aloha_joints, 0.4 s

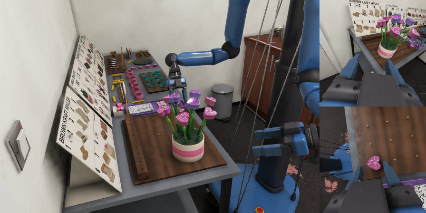R joints 12 -2 96 30 -95 -92, 429 -173 76, 7 50 -86, 99 -14 0, 57. L joints 57 4 91 70 -103 -90, 438 391 205, 66 -66 -36, -71 -71 0, 73. Torso joints 839. Base. Camera 899 829 660, -30 -83 -48, -93 37 -6
[0.992, 0.078, 1.581, 1.214, -1.792, -1.565, 0.77, 0.204, -0.042, 1.668, 0.528, -1.652, -1.602, 0.60, 0.839, 0.000, 0.000, 0.000]

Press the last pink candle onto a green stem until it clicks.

[0.992, 0.079, 1.580, 1.214, -1.792, -1.565, 0.77, 0.198, -0.040, 1.653, 0.527, -1.638, -1.603, 0.60, 0.839, 0.000, 0.000, 0.000]
